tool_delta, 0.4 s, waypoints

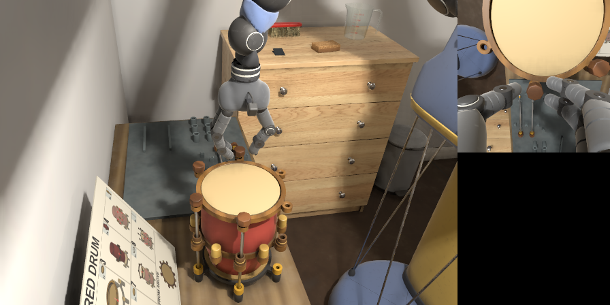R 42 504 726, 0 100 -1, -99 -1 -13, 38, tips 0 -31 177, 15 29 178, -15 29 178. Base. Camera 782, 2 58 81, 100 -3 0

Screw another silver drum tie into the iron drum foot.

R500500500500500501476t500513500i500489500m500488500
